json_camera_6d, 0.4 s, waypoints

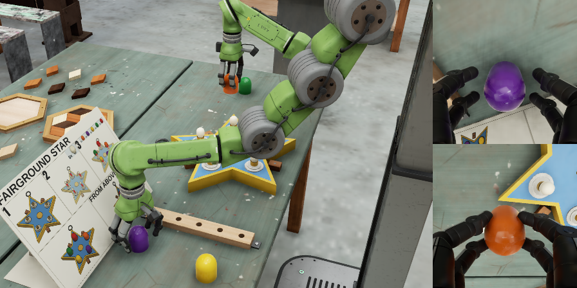R 50 -214 1652, 0 82 57, -34 54 -77, 29, tips 20 -22 145, 18 24 146, -18 23 146, -18 -24 146. L -202 237 1248, 0 82 57, -73 39 -56, 68, tips 19 42 147, 18 -42 147, -18 -42 147, -18 42 147. Base. Camera 941, 0 -82 -57
{"right": {"position": [0.050, -0.214, 1.652], "rotation": [0.941, 0.197, -0.275, -0.338, 0.539, -0.771], "gripper": 0.029, "thumb": [0.020, -0.022, 0.145], "index": [0.018, 0.024, 0.146], "middle": [-0.018, 0.023, 0.146], "ring": [-0.018, -0.024, 0.146]}, "left": {"position": [-0.202, 0.237, 1.248], "rotation": [0.678, 0.425, -0.599, -0.735, 0.387, -0.557], "gripper": 0.068, "thumb": [0.019, 0.042, 0.147], "index": [0.018, -0.042, 0.147], "middle": [-0.018, -0.042, 0.147], "ring": [-0.018, 0.042, 0.147]}, "base": [0.000, 0.000, 0.000]}

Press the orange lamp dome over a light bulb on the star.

{"right": {"position": [0.057, -0.166, 1.597], "rotation": [0.941, 0.193, -0.278, -0.338, 0.534, -0.775], "gripper": 0.014, "thumb": [0.018, 0.003, 0.134], "index": [0.020, -0.013, 0.128], "middle": [-0.016, -0.014, 0.128], "ring": [-0.016, 0.014, 0.127]}, "left": {"position": [-0.202, 0.237, 1.248], "rotation": [0.678, 0.425, -0.599, -0.735, 0.387, -0.557], "gripper": 0.068, "thumb": [0.019, 0.042, 0.147], "index": [0.018, -0.042, 0.147], "middle": [-0.018, -0.043, 0.147], "ring": [-0.018, 0.043, 0.147]}, "base": [0.000, 0.000, 0.000]}
